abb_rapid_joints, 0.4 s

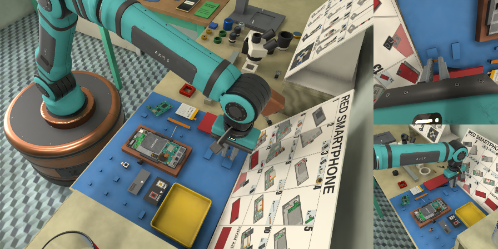R joints 4 28 74 0 77 -97, 932 -53 37, 0 0 -100, -100 -6 0, 14. Camera 1005 -427 639, -30 53 -80, 86 52 2
MoveAbsJ [3.5,28.4,73.8,0.0,77.4,-97.1], vmax, fine, tool0;
g_MoveTo 14.1;

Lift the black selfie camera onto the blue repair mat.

MoveAbsJ [7.6,20.4,84.3,0.3,73.3,-101.4], vmax, fine, tool0;
g_MoveTo 12.2;
